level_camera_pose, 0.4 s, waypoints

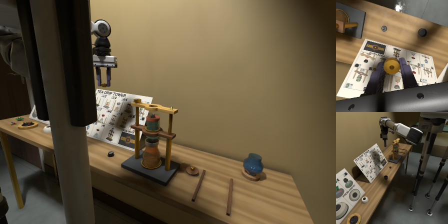R -286 93 724, 0 100 0, -100 0 -7, 29. Base. Camera 432, 2 28 96, 100 -6 0
R429523431500600500400500493029 B500500500

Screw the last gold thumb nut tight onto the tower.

R464518414500600500402500482016
